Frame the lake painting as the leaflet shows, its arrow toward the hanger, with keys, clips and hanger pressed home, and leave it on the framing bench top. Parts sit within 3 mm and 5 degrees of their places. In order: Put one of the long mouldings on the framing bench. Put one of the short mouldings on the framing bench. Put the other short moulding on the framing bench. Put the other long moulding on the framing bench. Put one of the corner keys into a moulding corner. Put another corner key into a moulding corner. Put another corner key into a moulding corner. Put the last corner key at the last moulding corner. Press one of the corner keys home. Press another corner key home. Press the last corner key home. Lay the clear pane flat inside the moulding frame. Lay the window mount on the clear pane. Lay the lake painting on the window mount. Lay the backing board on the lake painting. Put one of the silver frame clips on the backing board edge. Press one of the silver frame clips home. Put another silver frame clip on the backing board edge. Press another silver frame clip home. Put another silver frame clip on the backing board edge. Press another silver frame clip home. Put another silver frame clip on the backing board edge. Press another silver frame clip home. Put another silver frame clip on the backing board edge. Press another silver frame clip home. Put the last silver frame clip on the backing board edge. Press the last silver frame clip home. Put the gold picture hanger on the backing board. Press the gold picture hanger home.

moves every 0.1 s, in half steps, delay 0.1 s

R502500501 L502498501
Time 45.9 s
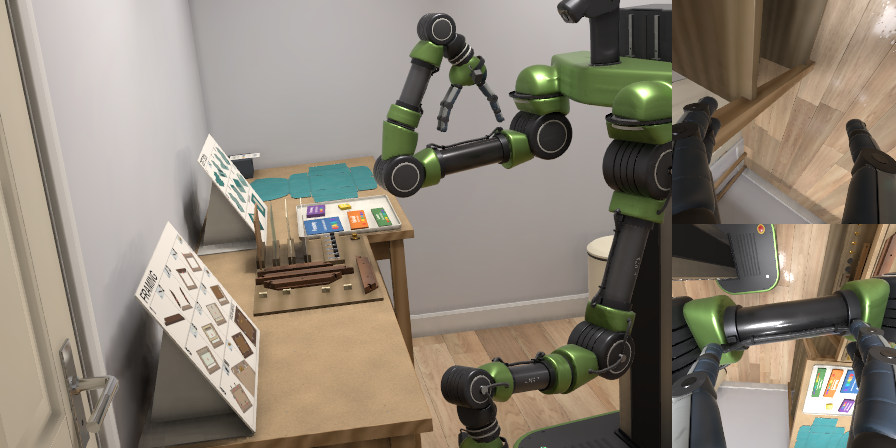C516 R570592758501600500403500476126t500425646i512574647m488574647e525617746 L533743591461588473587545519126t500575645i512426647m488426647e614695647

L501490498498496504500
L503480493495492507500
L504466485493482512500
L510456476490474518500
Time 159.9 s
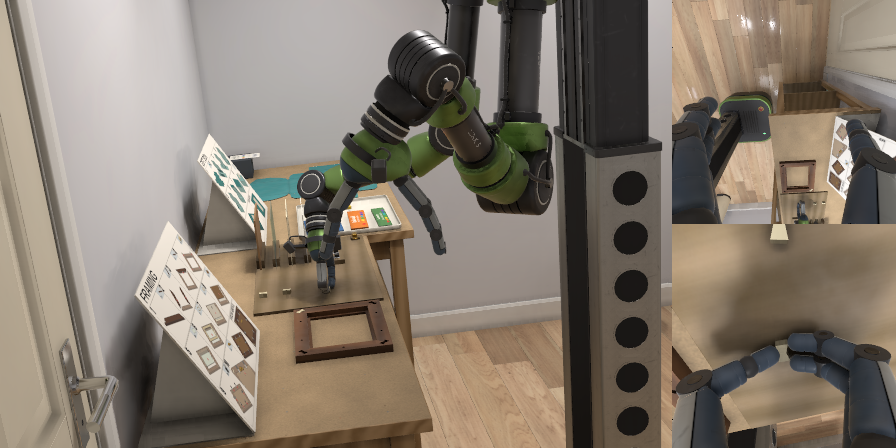C516 R476673710500600507507493600007t500488630i512511631m488512631e554586703 L506586517498600499400498507126t500575645i512426647m488426647e561584574

Rt500502499i500499499m500499499
Rt500503497i500499498m500498498
Rt500504498i500498498
Ri500498499
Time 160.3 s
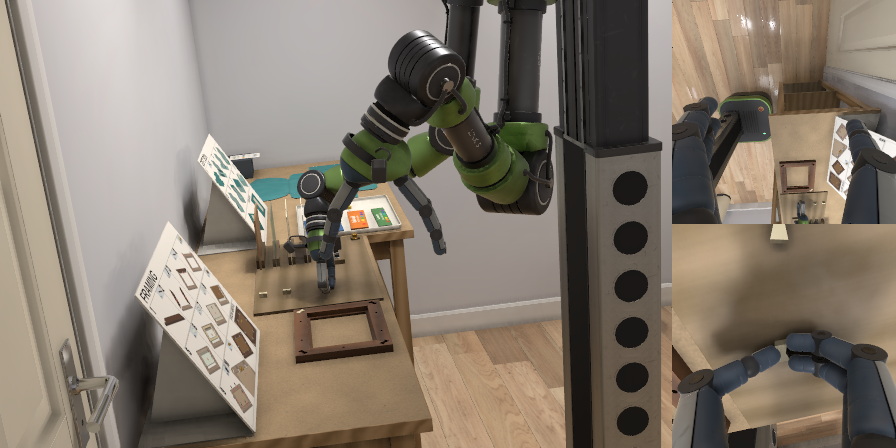C516 R476673710501600507507493600005t500489629i512511630m488511631e554586703 L506586517498600499400498507126t500575645i512426647m488426647e561584574

hold
hold
hold
hold
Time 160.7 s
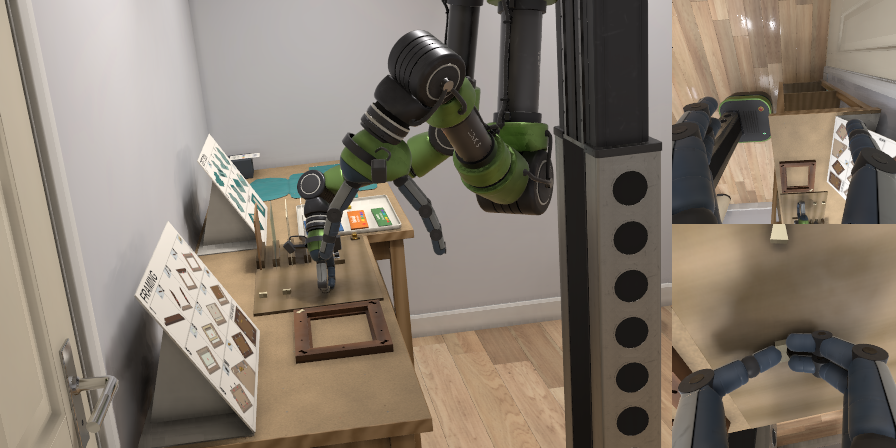C516 R476673710500600507507493600004t500489629i512511630m488511631e554586703 L506586517498600499400498507126t500575645i512426647m488426647e561584574

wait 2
R502482501
R505464498500502500500
R517454486500510500500
R532458470500522500500
R542472457499532502500
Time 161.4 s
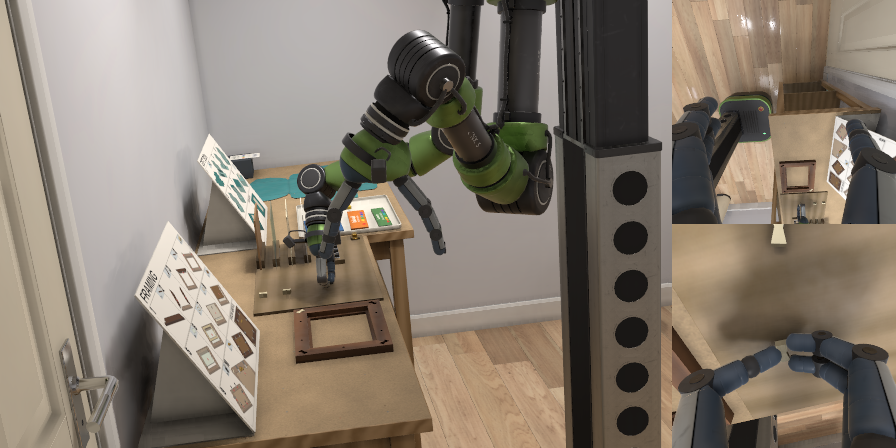C516 R476669710501600507509493599004t500489629i512511630m488511631e557586702 L506586517498600499400498507126t500575645i512426647m488426647e561584574

R549486452499536502500
R550494450499538502500
R550498450500538500500
R548500449500538500500
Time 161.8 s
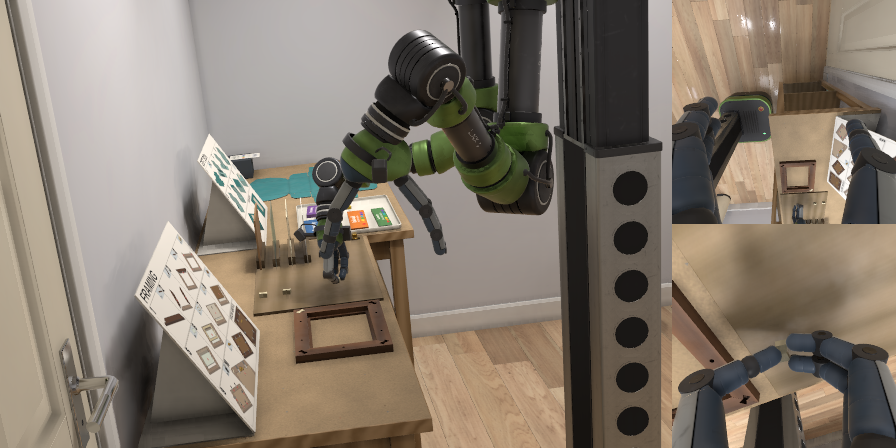C516 R483665702501600507527493596004t500489629i512511630m488511631e569586699 L506586517498600499400498507126t500575645i512426647m488426647e561584574

R548500449498538499500
R550500450497540501500
R550500450499540502500
R552500450499540502500
